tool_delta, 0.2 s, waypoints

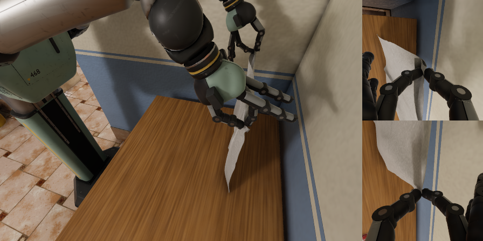R 117 271 254, 55 83 -8, 81 -56 -18, 0, tips 0 -11 146, 23 88 141, 0 5 148, -23 84 143. L 235 270 598, 52 84 -18, 78 -55 -30, 0, tips 0 10 146, 23 -80 144, 0 -7 148, -23 -80 144. Camera 641, -4 72 69, 100 6 0

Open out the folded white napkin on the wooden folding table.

R498521493496498511500t500516492i500500499m500476487r500505496 L502518495496501499500t500490496i500500500m500514494r500501499
